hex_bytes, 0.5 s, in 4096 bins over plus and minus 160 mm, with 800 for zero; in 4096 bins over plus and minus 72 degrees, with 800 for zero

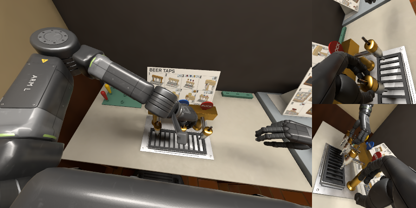R 411 402 129, -36 91 18, -82 -41 41, 26, tips 15 26 124, 24 67 126, 7 68 126, -10 40 66, -21 39 60. L 115 419 194, 0 100 0, -95 0 -32, 29, tips 16 -23 124, 24 -68 125, 6 -67 125, -10 -43 56, -22 -42 51. Base. Head 7 52. Camera 625, 0 80 60, 100 0 0

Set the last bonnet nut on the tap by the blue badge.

7FE7FC800800800800B9A8008008008008008008008008008008008008008008008107FB8008007FCA2FD9D800800800800800800800800800800800800800800800800800800800800
